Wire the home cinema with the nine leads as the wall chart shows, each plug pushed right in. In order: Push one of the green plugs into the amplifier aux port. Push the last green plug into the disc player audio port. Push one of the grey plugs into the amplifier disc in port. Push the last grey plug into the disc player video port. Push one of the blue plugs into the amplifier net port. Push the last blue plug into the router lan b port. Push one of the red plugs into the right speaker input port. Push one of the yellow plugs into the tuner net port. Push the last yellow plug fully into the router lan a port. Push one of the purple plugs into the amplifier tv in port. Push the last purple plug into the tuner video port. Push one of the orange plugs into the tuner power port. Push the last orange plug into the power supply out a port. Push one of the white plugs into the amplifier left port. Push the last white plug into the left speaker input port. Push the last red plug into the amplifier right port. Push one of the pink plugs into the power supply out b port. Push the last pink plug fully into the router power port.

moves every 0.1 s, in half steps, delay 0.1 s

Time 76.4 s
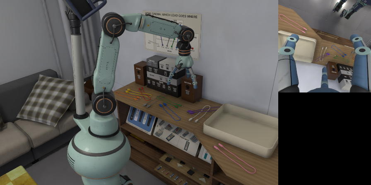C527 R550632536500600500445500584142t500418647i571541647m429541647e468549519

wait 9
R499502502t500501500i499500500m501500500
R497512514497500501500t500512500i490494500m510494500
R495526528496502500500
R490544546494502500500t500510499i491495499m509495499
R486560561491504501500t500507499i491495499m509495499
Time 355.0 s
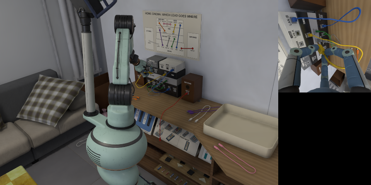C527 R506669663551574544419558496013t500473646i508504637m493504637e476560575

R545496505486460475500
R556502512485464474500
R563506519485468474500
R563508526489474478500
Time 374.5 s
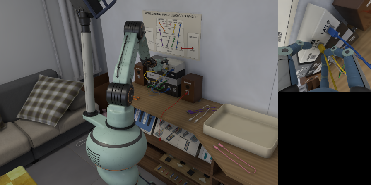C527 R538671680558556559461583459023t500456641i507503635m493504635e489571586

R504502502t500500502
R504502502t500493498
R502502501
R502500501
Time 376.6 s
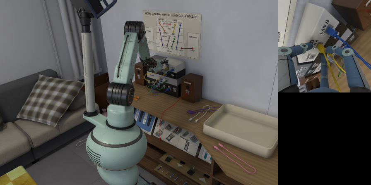C527 R537671679557557559461582459031t500457641i513505643m487505642e488571585

R481462468495490496500i498500501m501500501
R481454456490482494500i497499502m503499502
R491458449481474488500i495499502m505498502
R499466450476466484500i496499502m504499502
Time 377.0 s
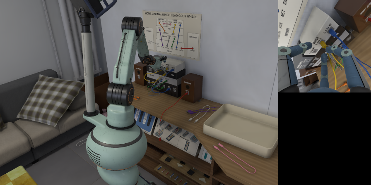C527 R534662672553558562469581450030t500455641i511505644m489505644e486564577

R507476455473464481500i498500502m502500502
R513484458472464480500
R516490461472462480500
R522490457472464484500
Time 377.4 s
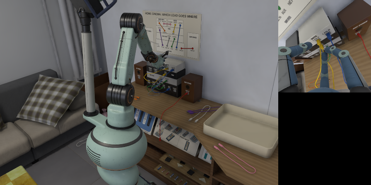C527 R535658662545563563497572430027t500455641i509505646m491505646e486557566

R537492435475474503500
R551492417479484520500
R557504413478484521500
R556518421475480514500
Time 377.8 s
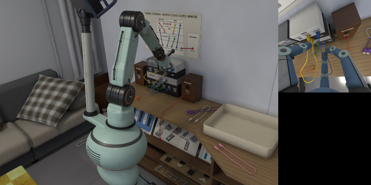C527 R543656647531575558509559420027t500455641i509505647m491505646e487553556

R546528441473470502500
R539530458474462494500
R533534466476458490500
R534538469478456491500
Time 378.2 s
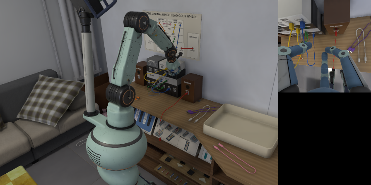C527 R552662635518585549529543415027t500455641i509505647m491505646e493554554

R536544469477454493500
R537548472478456495500
R537552472478454495500
R537552472480454496500
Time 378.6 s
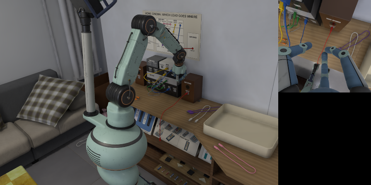C527 R559672628507592538559527424027t500455641i509505647m491505646e502560559

R540552471482454497500
R537550472483454500500
R537552472484452502500
R537552472484452502500
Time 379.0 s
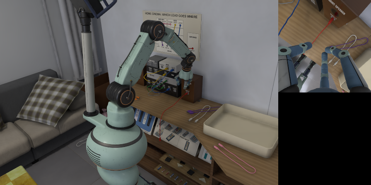C527 R568685621495597524585517451027t500455641i509505647m491505646e516571565

R537554472486452503500
R537556474488454504500
R535562473488454504500
R532566474489456506500
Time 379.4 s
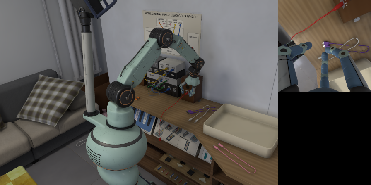C527 R576697614485598511597517482027t500455641i509505647m491505646e527583569

R529570477491462507500
R525570482493468508500
R518564488493476506500
R512556492494484504500
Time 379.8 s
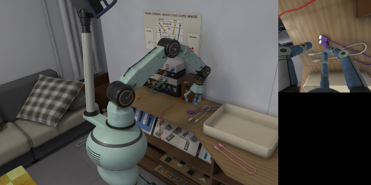C527 R581711610478598501598522504027t500455641i509505647m491505646e534595572

R506544496497490503500
R503534497499494502500
R501518498
hold
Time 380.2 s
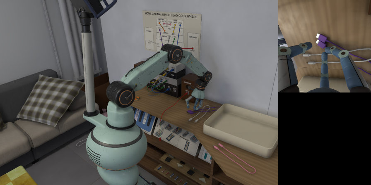C527 R582719609476597497596524511027t500455641i509505647m491505646e538605574

hold
hold
Rt500507497i504503494m496502494
Rt500518491i508505486m492505486
Rt500516492
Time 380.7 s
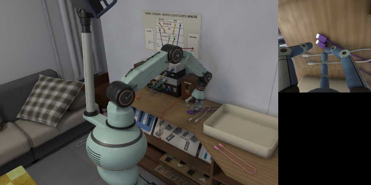C527 R582720609476597498597524510025t500459640i509505643m491505643e538605574

hold
hold
hold
Rt500499504i497498498m503498498
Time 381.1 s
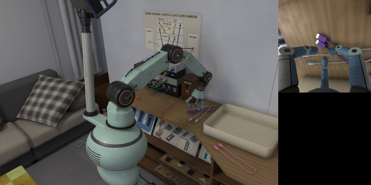C527 R582720609476597498597524510027t500473633i516509633m484509632e538605574

Rt500493506i492495495m508495495
Rt500480507
hold
Rt500488503
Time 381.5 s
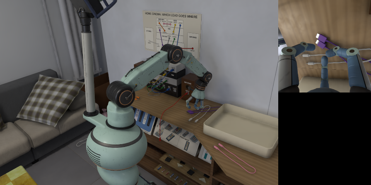C527 R582720609476597498597524510026t500459640i510505628m490505628e538605574

Rt500495501
Rt500498501
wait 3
Rt500501500
hold
hold
Rt500525491i508505505m492505505
Rt500527491
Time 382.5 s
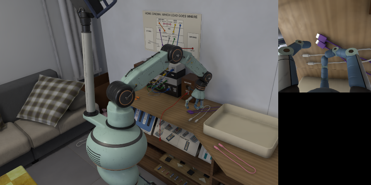C527 R582720609476597498597524510029t500452642i509505628m491505627e538605574

Rt500521492
Rt500509497
Rt500501499i499500500m501500500
Rt500502498i496498498m504498498
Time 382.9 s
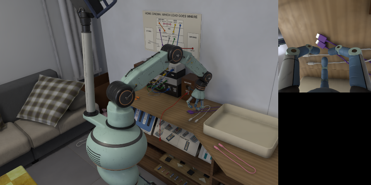C527 R582720609476597498597524510023t500479633i516509633m484509632e538605574

Rt500502500i501500500m499500500
hold
Ri502501501
hold
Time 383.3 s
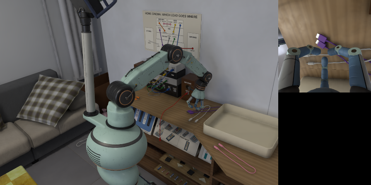C527 R582720609476597498597524510020t500481633i516509632m485509632e538605574

hold
Rt500480507
Rt500476509
Rt500477507
Rt500485503
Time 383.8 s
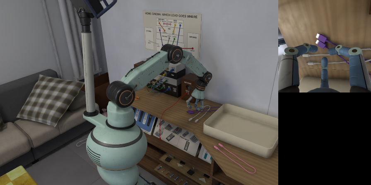C527 R582720609476597498597524510032t500466639i516509633m483509632e538605574

hold
hold
Rt500500499
hold
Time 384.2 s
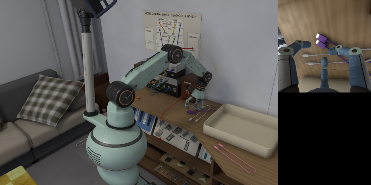C527 R582720609476597498597524510041t500453641i516509633m483509632e538605574

Rt500502499
Rt500501499
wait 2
R495508496
R490518494497498501500
R488526493
R489528495
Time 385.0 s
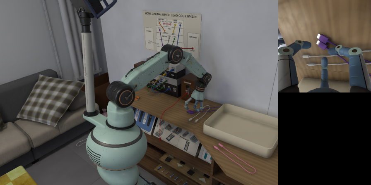C527 R580722608476597496596524511041t500453641i516509633m483509632e539606574

R493528497
R496524498
R498518499
R500512500
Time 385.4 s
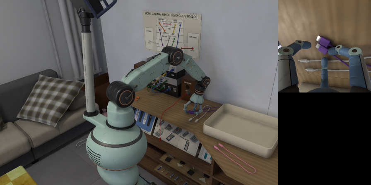C527 R579728607476597496596525511040t500453641i516509632m483509632e539609575

R500510500
R499508502
R497506501
R497506501
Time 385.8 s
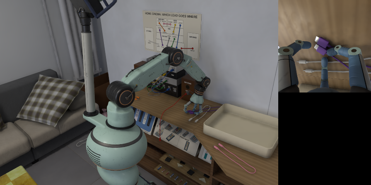C527 R579728608476597497596524511039t500453641i514507629m483509632e539610575

hold
hold
R498504499i493496502m507496502
hold
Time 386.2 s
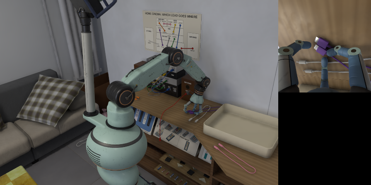C527 R579728608476597497596524511038t500453641i513507629m483509632e539610575

Ri493496502m507496502
Ri492497501m509495499
Ri492498501m509495498
Ri491498500m510495497
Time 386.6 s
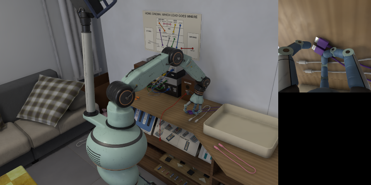C527 R579729608476597497596524511025t500453641i504501630m491505635e539610576

Ri491500500m511495494
Rt500499501i490501500m512495493
R496506498i488502498m513495492
Rt500499501m513495492
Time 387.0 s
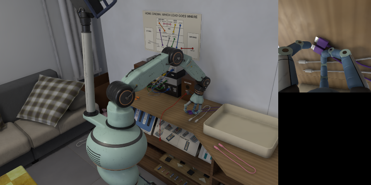C527 R580728608476597497596524511024t500452641i501498632m491503636e539610576

Rt500499501
hold
R496506498t500522494i506510500m501502495
R496500498t500530491i522516501m493506496
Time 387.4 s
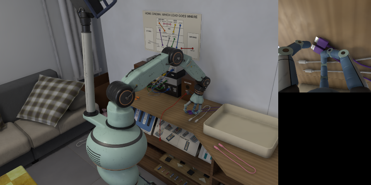C527 R579728608476597496596524511025t500452642i499497632m491503637e539610576

R496490498t500525491i518513501
R500478500t500513494i514508502
R503472499t500509495m496499499
R504474500t500508496i501500501
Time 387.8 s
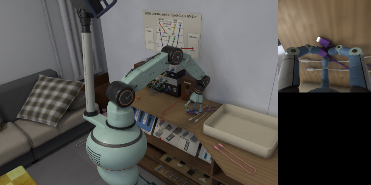C527 R579725608476597496596524511026t500478634i517510632m483513634e539608575

R506476500t500507496i499499500
R506480502m502495497
R504486502t500503498
R502494501i497498498m507494495
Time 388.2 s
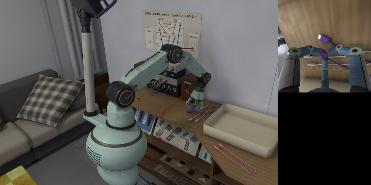C527 R580721608476597496596524511026t500482632i517510633m479514635e538605574

Rt500504498i494497496m510493493
Rt500506497i492496495m512492492
Rm511491493
Ri497498498m508490494
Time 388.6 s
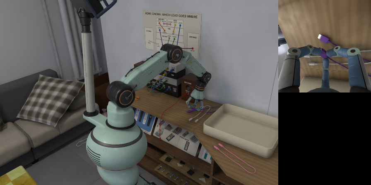C527 R580720608476597496596525511021t500481633i511507629m482516633e538605574

Rt500506497i501500501m505490496
Rt500504497i503501502m502490497
Rt500490502i499500500m501500500
Rt500477507i499500499m501501500
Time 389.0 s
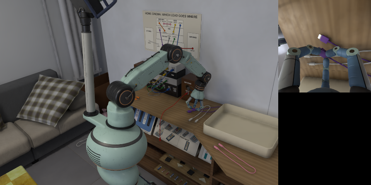C527 R580720608476597496596525511021t500480633i511506629m482515633e538605574

Rt500472510
Rt500474506
Rt500488502
Rt500497500
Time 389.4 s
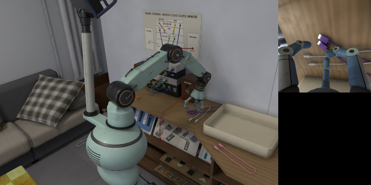C527 R580720608476597496596525511040t500449642i509506628m484516633e538605574

Rt500503500
hold
Rt500503499
hold
Rt500502499
Rt500501499
hold
Rt500517493i507504505m500494500
Rt500527492
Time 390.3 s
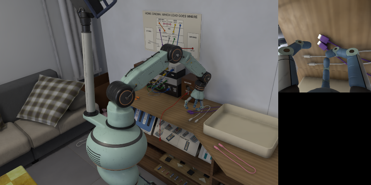C527 R580720608476597496596525511038t500453641i509506628m484516633e538605574

hold
Rt500509496
Rt500504499
Rt500499499i499499499m501498499
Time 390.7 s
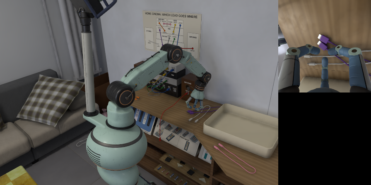C527 R580720608476597496596525511023t500478632i516510633m484510633e538605574

Rt500503499i495497497m505496497
Rt500502500i501500500m499500500
Ri502501501
Rm497502501
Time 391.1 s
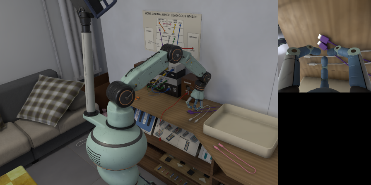C527 R580720608476597496596525511019t500481632i514508631m485508632e538605574

hold
hold
Rt500478508
Rt500475509
Rt500476507
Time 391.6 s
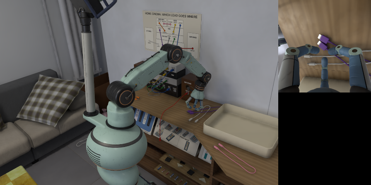C527 R580720608476597496596525511029t500470638i516510632m483510632e538605574

Rt500487502
Rt500493501
Rt500497500
Rt500500499
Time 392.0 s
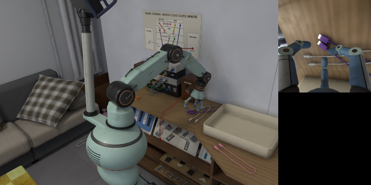C527 R580720608476597496596525511042t500451642i516510632m483510632e538605574

hold
Rt500502499
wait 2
R497512497502508501500
R494526493503516499500
R494534493501514498500
R497532497500510500500
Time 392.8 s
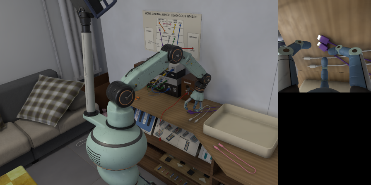C527 R579724607476597499597524504041t500453640i516510632m483510632e539606574

R499526497
R501518498
R500510500
R500504500
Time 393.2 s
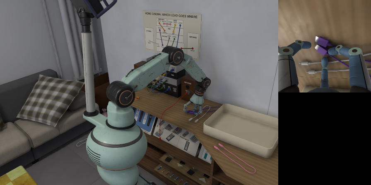C527 R579729607476597500597524501041t500453640i516510632m483510632e540609574

hold
hold
Ri493496502m507496502
hold
Ri493496501m507496501
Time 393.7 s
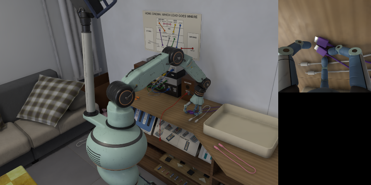C527 R579729607476597500597524501039t500453640i516509633m484509633e540609574

Ri491495498m509495498
Ri491494497m509495497
Ri490494496m509495496
Ri489496494m511496495
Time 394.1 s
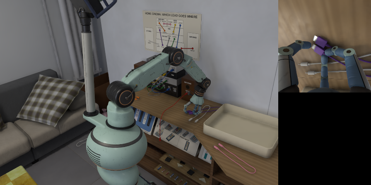C527 R579729607476597500597524501028t500453641i509504635m491504635e540609574

hold
Rm511498494
Rt500499501i489499494
hold
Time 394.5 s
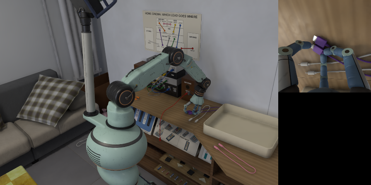C527 R579729607476597500597524501026t500452641i508501635m492501635e540609574

hold
R500486500
R500472500
R500460500
R500456500
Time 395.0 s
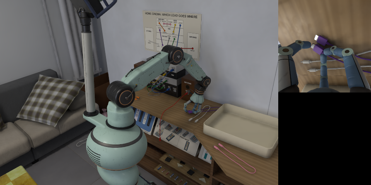C527 R579725607476597500597524501027t500452641i508501635m492501635e539607574

R502460501
R500470500
R500482500
hold
